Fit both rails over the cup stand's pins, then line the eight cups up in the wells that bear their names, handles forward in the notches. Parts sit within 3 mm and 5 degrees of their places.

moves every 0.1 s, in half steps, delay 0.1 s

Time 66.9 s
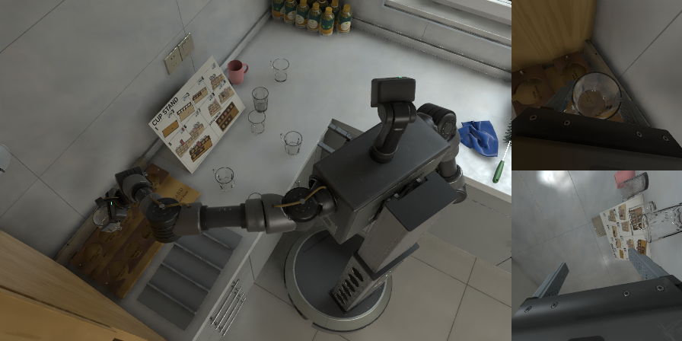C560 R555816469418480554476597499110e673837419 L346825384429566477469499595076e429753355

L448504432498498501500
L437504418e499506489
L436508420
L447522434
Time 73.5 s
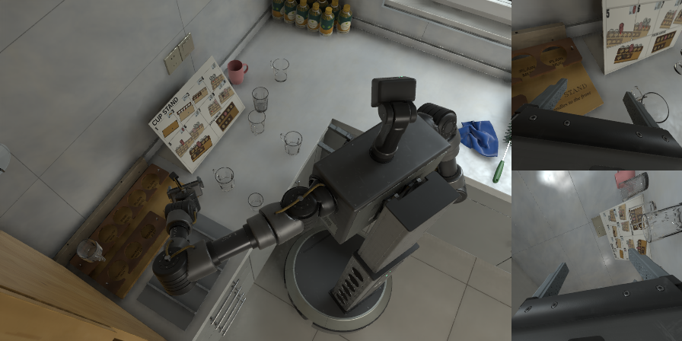C560 R555816469418480554476597499110e673837419 L421832426476568569595500532103e438757321

L581500550498542499500
L576500546499540498500
L576500546499542498500
L576500546500540500500
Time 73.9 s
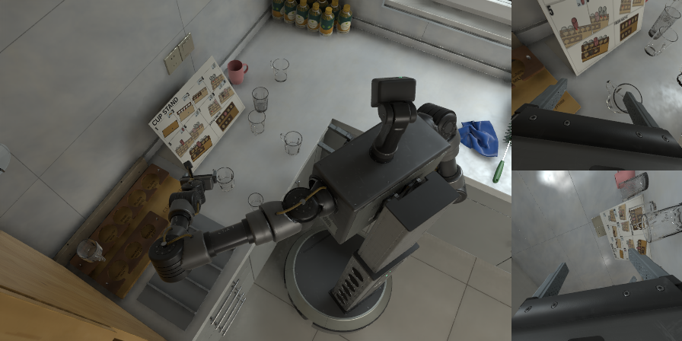C560 R555816469418480554476597499110e673837419 L436831437497569573600500504103e435755330

L576498546500540500500
L577498544500540500500
L575498543498540499500e482490572
L575500543498540499500e489490578
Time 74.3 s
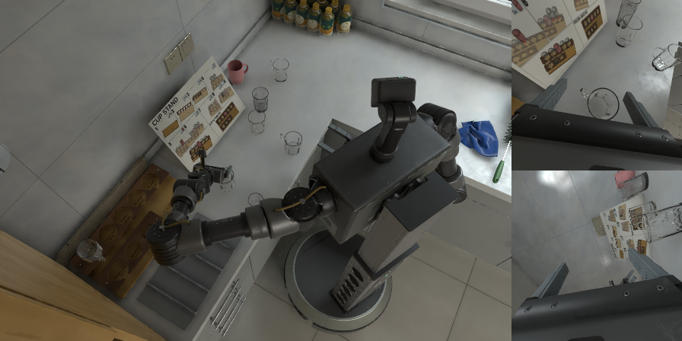C560 R555816469418480554476597499110e673837419 L452831446518569570597500475103e431755342

L575498543500540500500e489490578
L577500542500540500500e496494582
L575500542500540500500e495492584
L575498543500540500500
